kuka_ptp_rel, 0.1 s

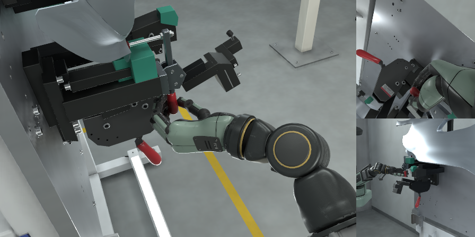R joints 45 113 58 30 53 -46 -147, 588 -386 1294, 70 -72 0, 70 68 -20, 13, tips 16 36 123, 21 65 126, 4 63 126, -13 60 122. Torso joints 630. Camera 347 37 1701, 37 -65 -67, -90 -42 -9

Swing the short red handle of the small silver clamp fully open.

PTP_REL {A1 -0.06, A2 0.56, A3 0.9, A4 0.9, A5 -2.45, A6 -1.13, A7 -0.16}
GRIP(0.0)
